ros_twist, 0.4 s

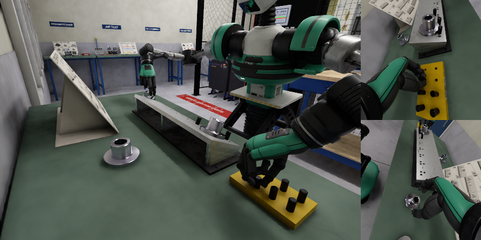R 429 -343 65, -1 0 -100, 40 92 0, 58, tips 15 10 124, 24 83 126, 7 83 125, -10 40 66, -22 39 59. L 524 359 36, 1 0 -100, -45 89 0, 6, tips 15 -36 125, 24 -55 125, 6 -59 126, -10 -41 60, -21 -41 54. Base. Camera 849 532 307, -52 -76 -38, -83 56 1

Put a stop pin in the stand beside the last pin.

right_twist: {linear: {x: 0.000, y: 0.000, z: 0.000}, angular: {x: 0.00, y: 0.00, z: 0.00}}
right_gripper: {position: 0.059}
right_thumb: {thumb_x: 0.000, thumb_y: 0.000, thumb_z: 0.000}
right_index: {index_x: 0.000, index_y: 0.000, index_z: 0.000}
right_middle: {middle_x: 0.000, middle_y: 0.000, middle_z: 0.000}
right_ring: {ring_x: 0.000, ring_y: 0.000, ring_z: 0.000}
right_little: {little_x: 0.000, little_y: 0.000, little_z: 0.000}
left_twist: {linear: {x: -0.014, y: -0.018, z: 0.116}, angular: {x: 0.00, y: -0.04, z: -0.03}}
left_gripper: {position: 0.000}
left_thumb: {thumb_x: 0.000, thumb_y: -0.002, thumb_z: -0.002}
left_index: {index_x: 0.000, index_y: 0.000, index_z: 0.000}
left_middle: {middle_x: 0.000, middle_y: 0.000, middle_z: 0.000}
left_ring: {ring_x: -0.002, ring_y: -0.002, ring_z: -0.001}
left_little: {little_x: -0.002, little_y: -0.001, little_z: -0.003}
cmd_vel: {linear: {x: 0.000, y: 0.000}, angular: {z: 0.000}}
